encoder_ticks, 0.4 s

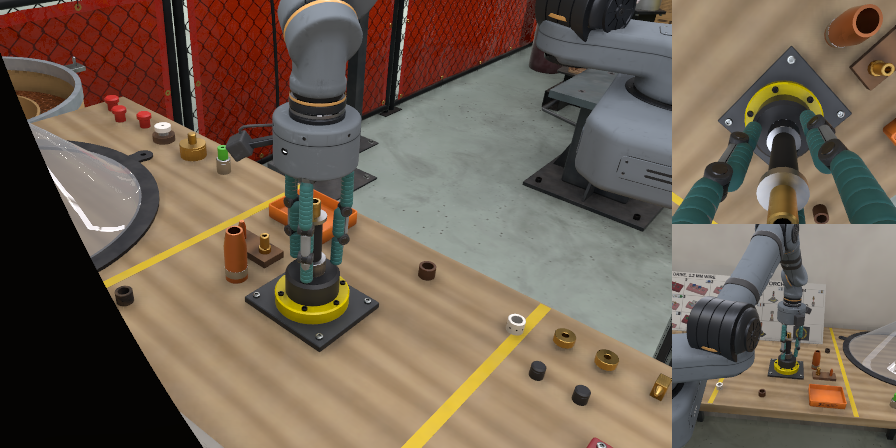R joints -9 -55 49 87 -13 51 152, 403 410 80, 0 1 -100, 98 -20 0, 47. Torso joints 782. Base. Camera 55 963 558, 42 -73 -55, -85 -52 4
1946,1424,2610,3036,1901,2625,3776,47,782,0,0,2048

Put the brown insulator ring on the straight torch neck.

1932,1442,2544,3027,1875,2714,3588,47,782,0,0,2048
